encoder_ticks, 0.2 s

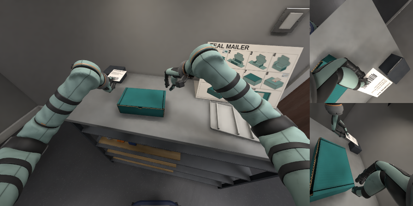R joints 76 42 -31 104 84 -97 57, 599 -62 982, 15 9 -98, 82 55 18, 13, tips 13 21 104, 17 44 106, 4 49 106. L joints 62 45 -22 107 73 -110 -110, 663 213 972, 98 -12 -15, 14 -8 99, 0, tips 13 -34 104, 18 -42 105, 4 -42 105. Torso joints 155. Base. Head 0 31. Camera 213 0 1267, 70 0 -72, 0 -100 0
2915,2523,1690,3226,2999,942,2691,13,13,21,104,17,44,106,4,49,106,2756,2565,1802,3260,2879,792,797,0,13,-34,104,18,-42,105,4,-42,105,155,0,0,2048,2047,2406

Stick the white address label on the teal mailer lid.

2914,2513,1696,3196,3018,963,2626,4,13,27,104,17,43,106,4,43,106,2757,2550,1788,3302,2905,728,868,0,14,-47,99,17,-33,102,3,-38,103,155,0,0,2048,2046,2406
